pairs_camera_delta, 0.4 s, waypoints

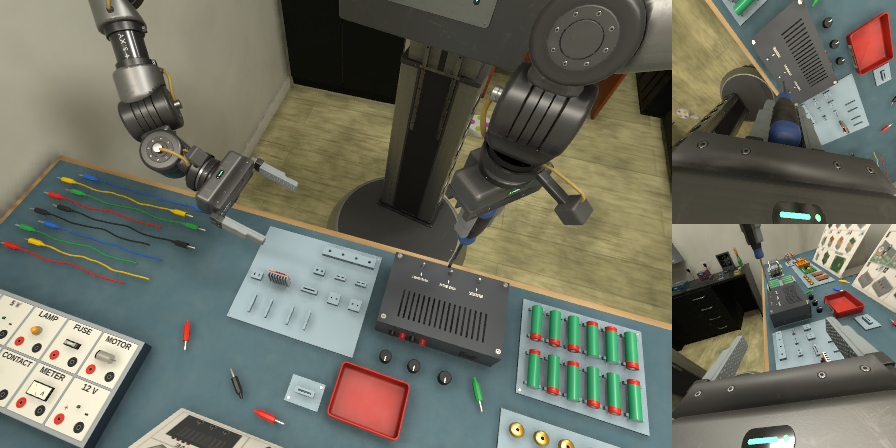R -105 -24 669, 89 46 0, -40 78 -47, 110. L 196 -2 547, 1 52 85, -91 36 -21, 29. Base. Camera 719, -2 -53 -85

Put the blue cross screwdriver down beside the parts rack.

R: position x=+0 y=+0 z=+0 | L: position x=-89 y=-10 z=+8 rotation rx=+0.3 ry=+10.3 rz=+18.7 grip=-29 | base forward=+0 left=+0 turn_left=+0.0
